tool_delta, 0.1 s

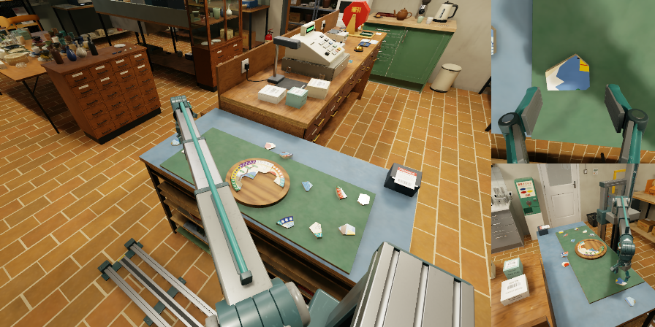R -302 726 945, 1 100 0, 92 -1 -38, 71. Base. Camera 1601, 0 68 74, 100 0 0

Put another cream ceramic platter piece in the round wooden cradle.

R529429500500501520500 B500500500
